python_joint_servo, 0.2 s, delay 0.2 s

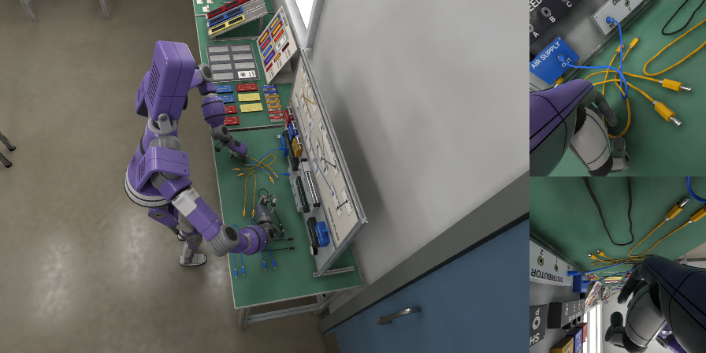R joints 69 54 -107 75 17 56 -107, 456 -151 146, 52 76 39, -32 60 -73, 6, tips 18 32 106, 18 62 107, 6 44 74, -10 41 66. L joints 71 54 -116 117 1 -51 93, 344 159 3, 0 0 -100, -97 26 0, 9, tips 17 -30 106, 18 -64 108, 7 -44 74, -10 -40 66. Torso joints 526. Base. Camera 153 -886 1576, 17 50 -85, 98 -19 8
right.servo_j([1.206, 0.936, -1.871, 1.309, 0.293, 0.981, -1.869])
right.gripper.move(0.006)
right.move_thumb(0.018, 0.032, 0.106)
right.move_index(0.018, 0.062, 0.107)
right.move_middle(0.006, 0.044, 0.074)
right.move_ring(-0.010, 0.041, 0.066)
left.servo_j([1.236, 0.941, -2.019, 2.042, 0.011, -0.883, 1.615])
left.gripper.move(0.009)
left.move_thumb(0.017, -0.030, 0.106)
left.move_index(0.018, -0.064, 0.108)
left.move_middle(0.007, -0.044, 0.074)
left.move_ring(-0.010, -0.040, 0.066)
torso.move(0.526)
base.move(0.000, 0.000, 0.000)

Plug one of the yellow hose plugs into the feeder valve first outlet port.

right.gripper.move(0.007)
right.move_thumb(0.017, 0.031, 0.107)
right.move_index(0.018, 0.063, 0.108)
right.move_middle(0.006, 0.044, 0.075)
left.servo_j([1.226, 0.944, -2.018, 2.034, -0.001, -0.875, 1.620])
left.move_thumb(0.017, -0.029, 0.107)
